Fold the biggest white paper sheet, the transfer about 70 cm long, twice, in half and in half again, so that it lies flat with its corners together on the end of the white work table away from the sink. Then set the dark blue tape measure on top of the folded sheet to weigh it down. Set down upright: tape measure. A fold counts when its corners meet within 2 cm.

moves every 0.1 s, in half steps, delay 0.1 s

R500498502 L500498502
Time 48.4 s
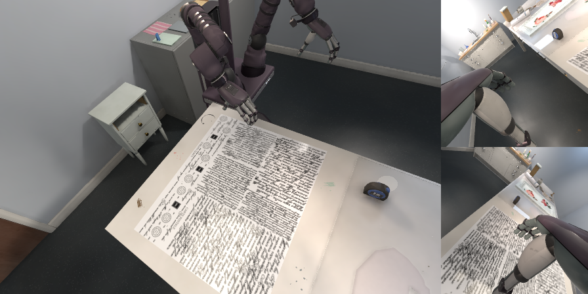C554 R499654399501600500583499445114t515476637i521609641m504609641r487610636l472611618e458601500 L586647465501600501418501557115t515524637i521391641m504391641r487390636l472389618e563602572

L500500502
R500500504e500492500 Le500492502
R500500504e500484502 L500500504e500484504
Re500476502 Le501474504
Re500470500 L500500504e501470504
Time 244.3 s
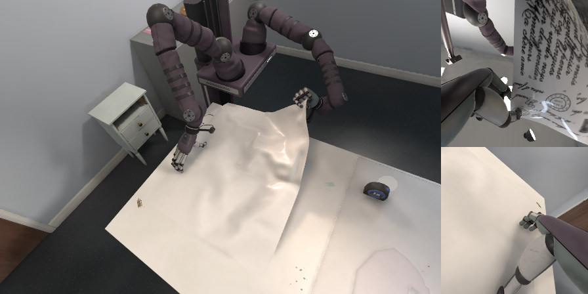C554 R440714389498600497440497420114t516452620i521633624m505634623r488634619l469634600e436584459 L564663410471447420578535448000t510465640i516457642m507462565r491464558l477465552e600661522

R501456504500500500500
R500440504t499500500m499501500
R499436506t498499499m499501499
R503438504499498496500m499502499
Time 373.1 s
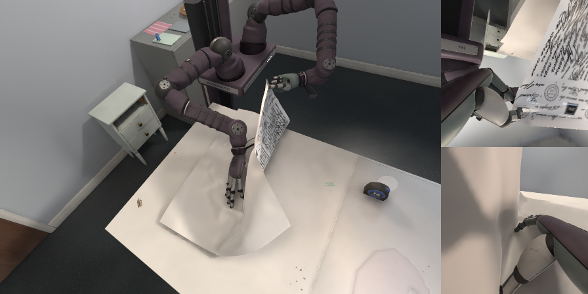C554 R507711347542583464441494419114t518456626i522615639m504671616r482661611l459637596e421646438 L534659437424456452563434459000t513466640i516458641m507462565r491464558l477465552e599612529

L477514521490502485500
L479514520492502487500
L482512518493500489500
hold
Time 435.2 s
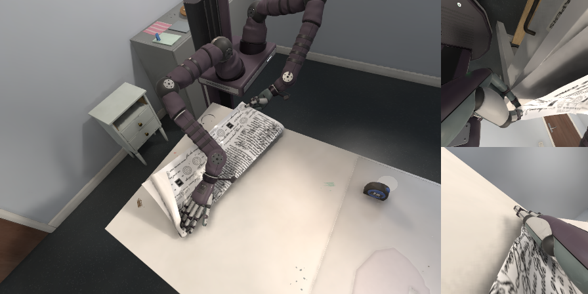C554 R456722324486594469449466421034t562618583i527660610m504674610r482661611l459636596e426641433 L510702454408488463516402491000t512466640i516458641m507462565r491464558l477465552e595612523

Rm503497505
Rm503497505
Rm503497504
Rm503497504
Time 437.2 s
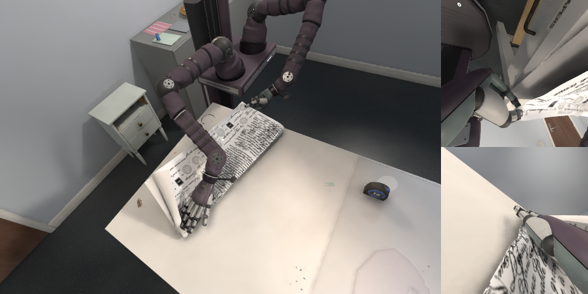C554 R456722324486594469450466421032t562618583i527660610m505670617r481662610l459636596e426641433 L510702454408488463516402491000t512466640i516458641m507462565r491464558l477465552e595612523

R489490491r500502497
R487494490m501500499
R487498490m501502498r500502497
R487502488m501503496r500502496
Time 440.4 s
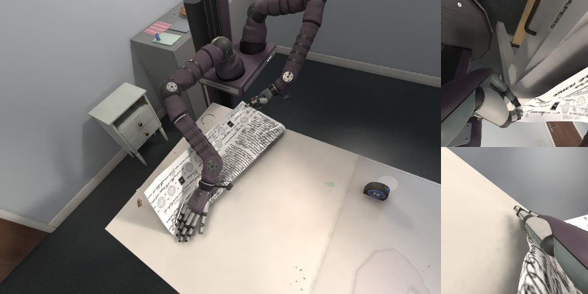C554 R452724318486594470450467420032t562618583i527660610m504670616r482662611l458636596e429643431 L510703454408488464516402491000t513466640i516458641m507462565r491464558l477465552e595612524

Rm500500501
hold
Rr500498501
Rr500498500
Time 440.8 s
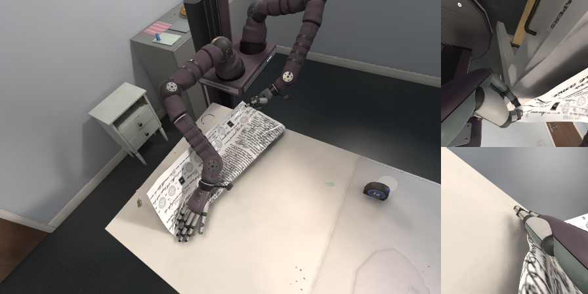C554 R452724318486594470449467420032t562618583i527660610m504671617r482659614l458636596e429643431 L510703454408488464516402491000t513466640i516458641m507462565r491464558l477465552e595612524

Rm500500499
Rr500501495
Rr499503494
Rr499503495
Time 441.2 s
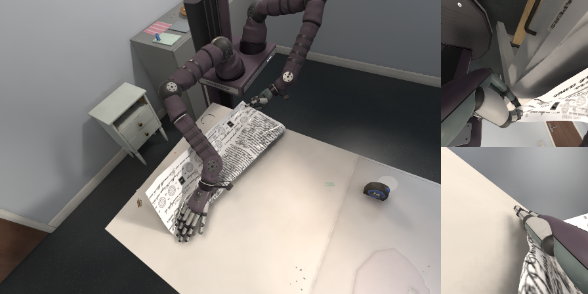C554 R452724318486594470450467420032t562618583i527660610m504671616r482660610l458636596e429644431 L510703454408488464516402491000t512466640i516458641m507462565r491464558l477465552e595612524

Rm500500501r500502498
Rr500502500
Rr500501501
Rr500498504
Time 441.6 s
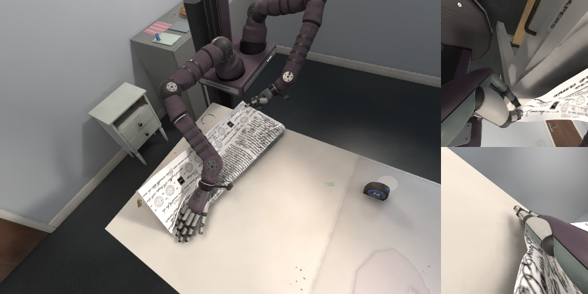C554 R452724318487595470449468420032t562618583i527660610m504671616r481663606l458636596e429643431 L510703454408488464516402491000t513466640i516458641m507462565r491464558l477465552e595612524

hold
Rm500499501
Rr500499502
Rm500499500r500499502
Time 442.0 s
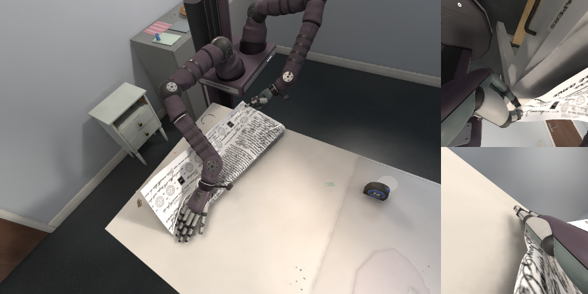C554 R452724318487595470449468420032t562618583i527660610m504671616r481662610l458636596e429643431 L510703454408488464516402491000t513466640i516458641m507462565r491464558l477465552e595612524

Rr500498502
hold
hold
hold
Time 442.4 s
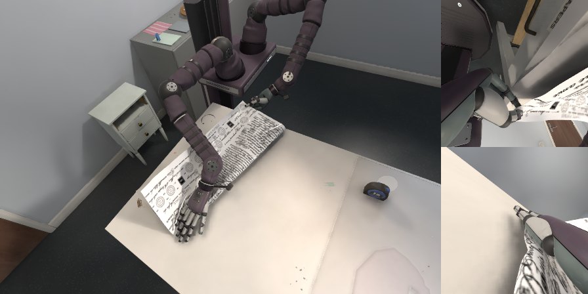C554 R452724318486595470449468420032t562618583i527660610m504670616r482661611l458636596e429643431 L510703454408488464516402491000t513466640i516458641m507462565r491464558l477465552e595612524

hold
hold
Rr501499502
hold
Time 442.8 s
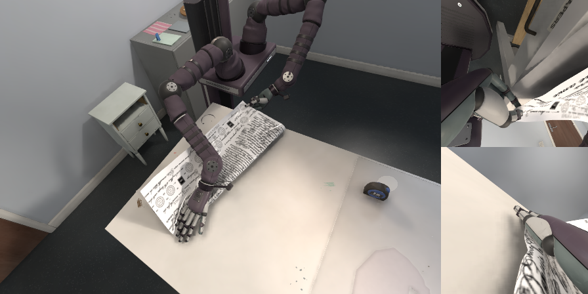C554 R452724318487595470450468420032t562618583i527660610m504670616r482661611l458636596e429643431 L510703454408488464516402491000t513466640i516458641m507462565r491464558l477465552e595612524

hold
Rm500500501
hold
hold
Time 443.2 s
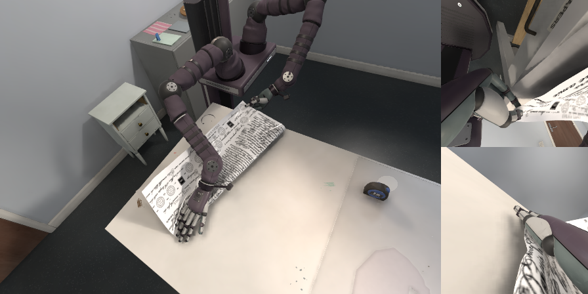C554 R452724318486594470449468420032t562618583i527660610m504671616r482661611l458636596e429643431 L510703454408488464516402491000t513466640i516458641m507462565r491464558l477465552e595612524

hold
hold
Rr500498501
hold
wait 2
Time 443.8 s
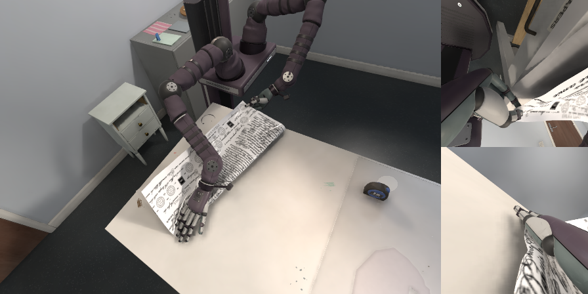C554 R452724318486594470449468420032t562618583i527660610m504671616r482661611l458636596e429643431 L510703454408488464516402491000t513466640i516458641m507462565r491464558l477465552e595612524

Rr500499501
hold
Rr499500501
hold
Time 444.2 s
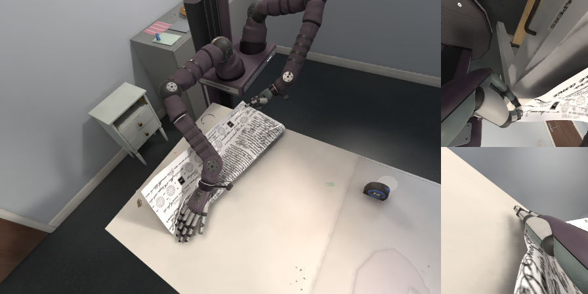C554 R452724318487595470449468420032t562618583i527660610m504671616r482661611l458636596e429643431 L510703454408488464516402491000t513466640i516458641m507462565r491464558l477465552e595612524

R500500504
R500506504498500502500r500499501
R500512504496500501500
R500514504496500501500
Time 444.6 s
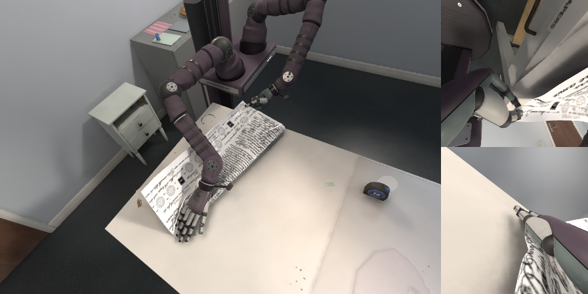C554 R452725318486594470450467420032t562618583i527660610m504671616r482661611l458636596e429644431 L510703454408488464516402491000t513466640i516458641m507462565r491464558l477465552e595612524

R500510502496500501500m500499501
Rr500498502
R500498504500502500500t500500499m500498502
R501484504l501499501
